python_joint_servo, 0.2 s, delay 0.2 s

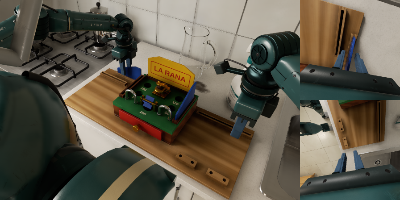R joints 93 63 -80 114 97 -101 -39, 405 -281 1119, 0 0 -100, 100 0 0, 22. L joints 89 25 -107 54 -80 76 -62, 606 226 965, 0 0 -100, 100 0 0, 30. Torso joints 480. Base. Camera 18 -277 1515, 61 39 -69, 55 -83 2
right.servo_j([1.622, 1.106, -1.392, 1.985, 1.687, -1.770, -0.678])
right.gripper.move(0.022)
left.servo_j([1.558, 0.437, -1.874, 0.938, -1.394, 1.318, -1.088])
left.gripper.move(0.030)
torso.move(0.480)
base.move(0.000, 0.000, 0.000)

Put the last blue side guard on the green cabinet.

left.servo_j([1.560, 0.437, -1.873, 0.938, -1.394, 1.319, -1.088])
left.gripper.move(0.000)
